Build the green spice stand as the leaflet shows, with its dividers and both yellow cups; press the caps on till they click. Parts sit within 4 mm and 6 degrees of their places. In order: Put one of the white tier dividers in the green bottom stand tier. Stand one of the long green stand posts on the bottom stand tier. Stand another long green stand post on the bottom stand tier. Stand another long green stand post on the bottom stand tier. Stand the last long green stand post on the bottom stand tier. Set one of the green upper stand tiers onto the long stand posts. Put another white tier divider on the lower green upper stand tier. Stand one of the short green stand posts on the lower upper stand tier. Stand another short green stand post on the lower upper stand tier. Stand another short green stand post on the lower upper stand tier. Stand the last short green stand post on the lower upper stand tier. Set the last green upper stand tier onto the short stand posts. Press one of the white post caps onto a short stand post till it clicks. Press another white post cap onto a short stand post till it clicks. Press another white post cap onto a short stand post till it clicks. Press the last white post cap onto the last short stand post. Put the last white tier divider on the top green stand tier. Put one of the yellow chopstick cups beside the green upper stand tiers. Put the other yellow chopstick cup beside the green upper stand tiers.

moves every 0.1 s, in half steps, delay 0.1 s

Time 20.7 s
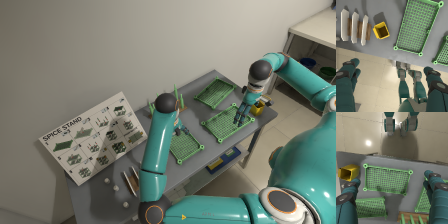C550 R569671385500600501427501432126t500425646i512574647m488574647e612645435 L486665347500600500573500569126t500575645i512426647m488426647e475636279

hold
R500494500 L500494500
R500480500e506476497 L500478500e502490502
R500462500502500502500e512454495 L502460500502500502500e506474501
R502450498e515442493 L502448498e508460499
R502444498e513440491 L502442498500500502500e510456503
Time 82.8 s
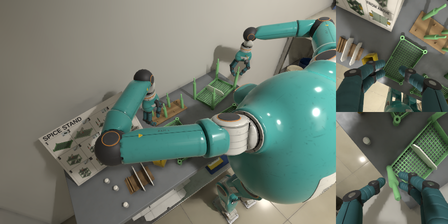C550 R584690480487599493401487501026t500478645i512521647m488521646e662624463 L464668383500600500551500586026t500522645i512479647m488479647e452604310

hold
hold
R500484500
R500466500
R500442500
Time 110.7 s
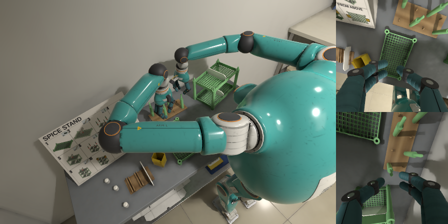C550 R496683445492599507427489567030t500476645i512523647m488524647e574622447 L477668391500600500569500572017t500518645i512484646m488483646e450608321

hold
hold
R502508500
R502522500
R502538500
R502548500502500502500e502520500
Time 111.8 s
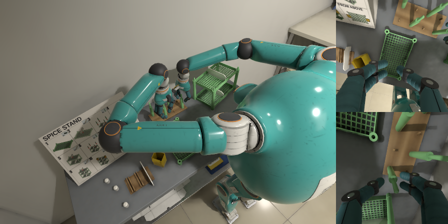C550 R497700445491599508427488567023t500480646i512520647m488519647e575631446 L477668391500600500569500572017t500518645i512484646m488483646e450608321

R500510500t500506500i500495500m500494500
Rt500501499i500499499m500498499
Rt500512494i500490495m500491495
Rt500523487i500481491m500483491
Ri500481492
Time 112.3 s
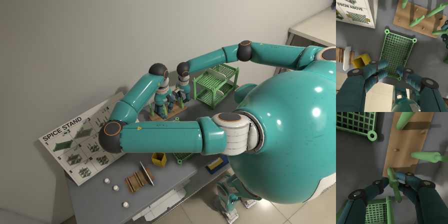C550 R497702445491599508427488567007t500487645i512514646m488509645e575632446 L477668391500600500569500572017t500518645i512484646m488483646e450608321

Rt500519490m500489495
Rm500491497
Rt500518491m500492497
hold
R500496500
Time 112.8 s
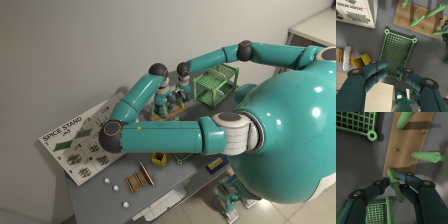C550 R496702445491599508427488567004t500489644i512514646m488507645e575632446 L477668391500600500569500572017t500518645i512484646m488483646e450608321

R500484500
R500468502
R502448504
R503434512
R507424535
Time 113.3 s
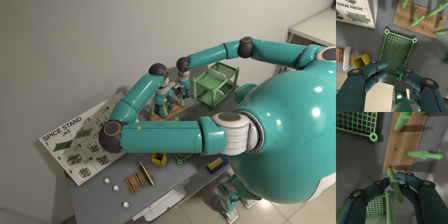C550 R497693445491599508427488567004t500489644i512514646m488507645e575628447 L477668391500600500569500572017t500518645i512484646m488483646e450608321

R516424561500502500500e523452526
R529430578e533456533
R540442583e543468534
R550448584e552474535
R558454581i500480491e557476535
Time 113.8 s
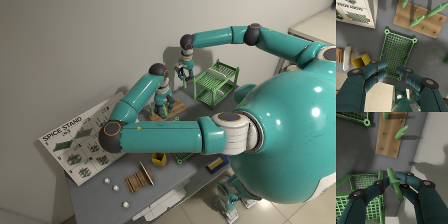C550 R506673466491599508427488568004t500489644i512514646m488507645e586616456 L477668391500600500569500572017t500518645i512484646m488483646e450608321

R565456576502502500500
R573458571
R579460567500502500500
R582460563
R586464558
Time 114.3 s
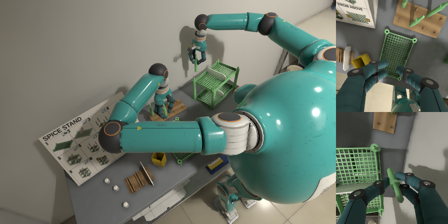C550 R527662485490599509428487568004t500489644i512514646m488506645e605611465 L477668391500600500569500572017t500518645i512484646m488483646e450608321

R590466556e580480519
R592470556500502500500e582480514
R592476556e581486510
R589492554m500493497e575496507
R579502549500500500500e564502502
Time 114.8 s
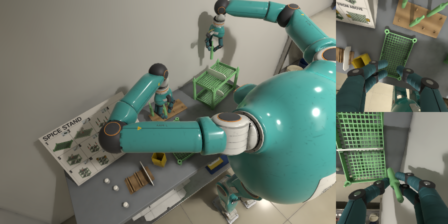C550 R552655500490599509429486569004t500489644i512514646m488507645e627607469 L477668391500600500569500572017t500518645i512484646m488483646e449608321

R551512533
R528520517500502500500
R511516507
hold
hold
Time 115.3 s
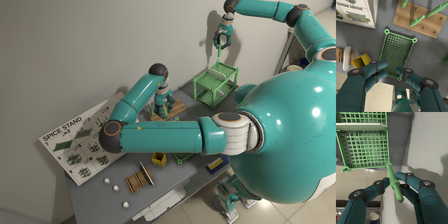C550 R560658504490599509429486570004t500489644i512514646m488507645e633609469 L477668391500600500569500572017t500518645i512484646m488483646e450608321

hold
R498502498
R496506498i500479490m500494498
R496508496
R497510494
R497510494
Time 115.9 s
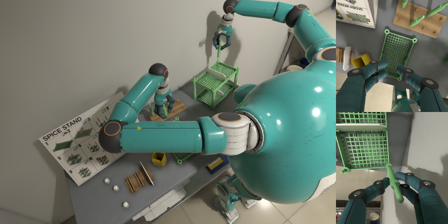C550 R559659504490599509430486570005t500489644i512514646m488507645e633610469 L477668391500600500569500572017t500518645i512484646m488483646e450608321

R498510498
R498510500
R500512500
R500512500
R500512500
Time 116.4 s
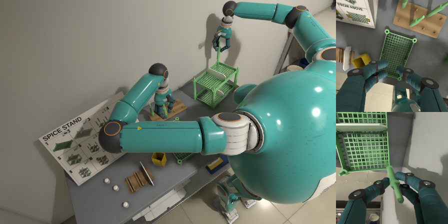C550 R559662503490599509430486570004t500489644i512514646m488507645e633611469 L477668391500600500569500572017t500518645i512484646m488483646e450608321

R500512500
R500510500
R500510500
R500510500
R500510500
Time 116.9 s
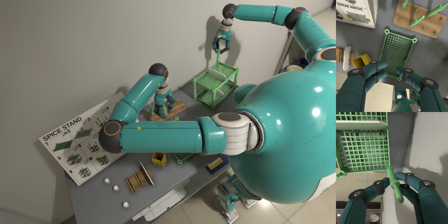C550 R559665503490599509430486570004t500489644i512514646m488507645e633613469 L477668391500600500569500572017t500518645i512484646m488483646e450608321

hold
Rt500519490i500477488m500493497
Rt500522488i500475487m500491496
Rt500525486i500473486m500488495
R500502500t500514493i500485493m500494497
Rt500501500i500498500m500499500
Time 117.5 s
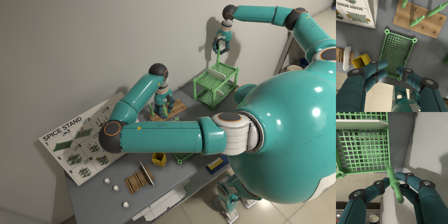C550 R559666503490599509430486570004t500489644i512514646m488506645e633613469 L477668391500600500569500572017t500518645i512484646m488483646e450608321

Rt500498500i500501500m500502500
R500502500t500497500i500502500m500503500
R500502500t500500499i500500499m500501500
Rt500499500i500501500m500502501
Rt500493500i500506500m500512501
Rt500490501i500507500m500515501
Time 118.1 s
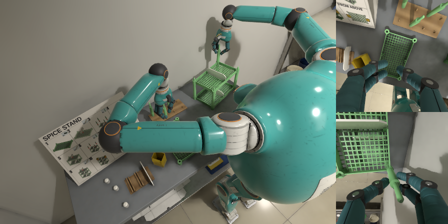C550 R559666503490599509430486570010t500486644i512517646m488509645e633613469 L477668391500600500569500572017t500518645i512484646m488483646e450608321

Rt500493501m500513501
Ri500500501m500505501
hold
Ri500498500
Rm500499500
hold
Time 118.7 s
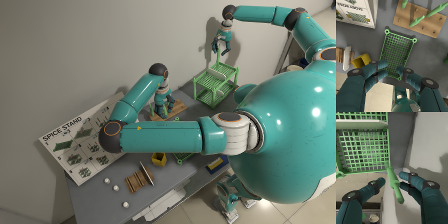C550 R559666503490599509430486570026t500478645i512521646m488521646e633613469 L477668391500600500569500572017t500518645i512484646m488483646e450608321

hold
R500488500 L499500514t500507500i500492500m500493500
R500472500 L499500530
R500450500 L499506558498500502500i500494500m500494500
R500434500 L500514582
R506422499500500498500 L501520596496500502500
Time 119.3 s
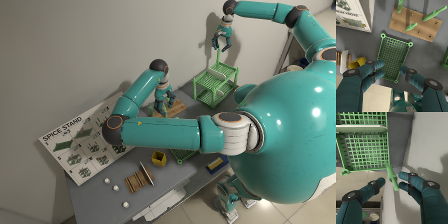C550 R559656503490599509430486570026t500478645i512521646m488521646e632609469 L477669403499600499569501572031t500524645i512476647m488477646e449612334

R516418495e501456494 L502522602496500504500
R543428488496500496500e527460491 L502522604496498504500
R571448483493500495500e551472491 L502522602496498504500
R587468482495500494500 L502522604496500504500
R595478483495500494500 L500524604497500506500
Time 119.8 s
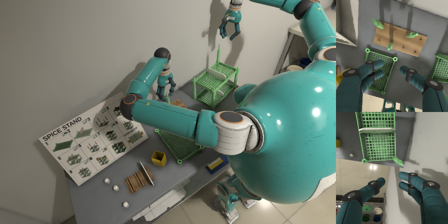C550 R573639499493600507429490570026t500478645i512521646m488521646e642600467 L477675431496600494569507572031t500525645i512476647m488476647e458619363

R597484485495500494500 L493526597497500506500
R595490487495500494500 L492530585498500504500
R597492487495500494500 L493530559
R595492489493500495500 L495524531
R590496492493500495500 L495514511502500502500
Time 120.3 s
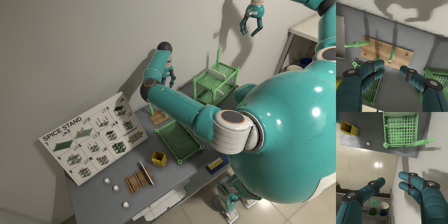C550 R599636495498600503429496570026t500478645i512521646m488521646e663598460 L476683450493599491568511572031t500525645i512476647m488476647e470622380

R580500493495500494500
R556508497
R532514499498500498500
R512510501
hold
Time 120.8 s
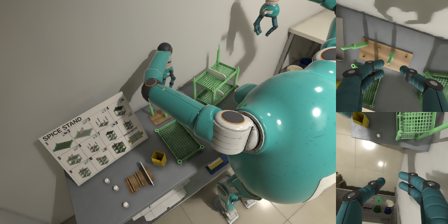C550 R613638494500600500429500570026t500478645i512521646m488521646e673598455 L476683450493599492568511572031t500525645i512476647m488476647e470622380

hold
hold
L496512496
L491528493498498500500
L491544491
L493552495
